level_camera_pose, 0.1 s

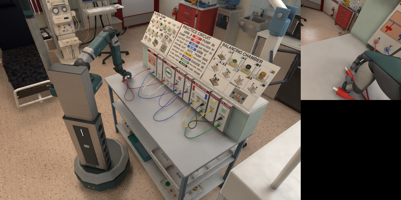R -240 1126 1676, -14 98 16, 76 0 65, 14, tips 18 26 107, 18 67 108, 6 44 74. Base. Camera 1978, 0 64 77, 100 0 0
R440781669486598516576500565014t500500500i500500500m500500500 B500500500

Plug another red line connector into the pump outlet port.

R440783669486598516576500565014i500501500m499500500
